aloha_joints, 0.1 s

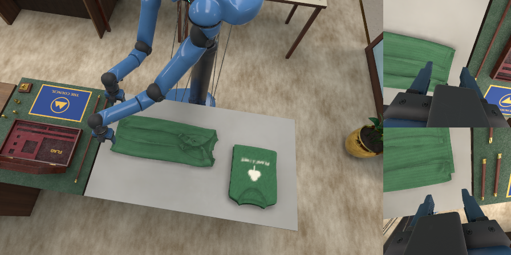R joints -31 26 85 0 -107 -20, 526 48 204, 7 3 -100, 77 -64 3, 60. L joints 0 40 60 -2 -96 49, 677 227 204, 7 3 -100, 76 -65 3, 60. Torso joints 755. Base. Camera 553 797 1396, -24 -30 -92, -84 54 4
[0.008, 0.702, 1.048, -0.032, -1.681, 0.857, 0.64, -0.536, 0.451, 1.483, -0.007, -1.860, -0.342, 0.64, 0.755, 0.000, 0.000, 0.000]

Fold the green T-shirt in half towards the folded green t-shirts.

[0.007, 0.702, 1.053, -0.032, -1.685, 0.857, 0.64, -0.536, 0.451, 1.487, -0.007, -1.864, -0.342, 0.64, 0.730, 0.000, 0.000, 0.000]
